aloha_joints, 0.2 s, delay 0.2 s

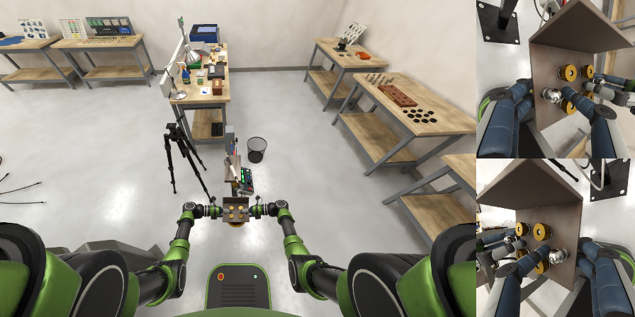R joints 2 2 59 81 -83 53, 448 -36 9, 13 62 -78, 7 -79 -61, 23, tips 0 -17 145, 12 26 149, -12 19 147. L joints 6 0 63 80 -84 53, 447 63 12, 18 -60 -78, -5 -79 60, 27, tips 0 18 145, 12 -30 149, -12 -22 147. Torso joints 789. Base. Head 0 52. Camera 120 1 968, 61 0 -79, 0 -100 0
[0.100, 0.002, 1.093, 1.389, -1.469, 0.919, 0.21, 0.000, 0.018, 0.145, 0.012, -0.030, 0.149, -0.012, -0.022, 0.147, 0.026, 0.043, 1.031, 1.406, -1.448, 0.931, 0.18, 0.000, -0.017, 0.145, 0.012, 0.026, 0.149, -0.012, 0.019, 0.147, 0.789, 0.000, 0.000, 0.000, 0.001, 0.901]

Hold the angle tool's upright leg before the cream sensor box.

[0.093, 0.001, 1.101, 1.379, -1.465, 0.925, 0.10, 0.000, 0.018, 0.145, 0.012, -0.017, 0.147, -0.012, -0.017, 0.146, 0.020, 0.045, 1.039, 1.395, -1.442, 0.939, 0.06, 0.000, -0.018, 0.146, 0.012, 0.016, 0.146, -0.012, 0.015, 0.146, 0.790, -0.001, 0.000, 0.000, -0.001, 0.901]
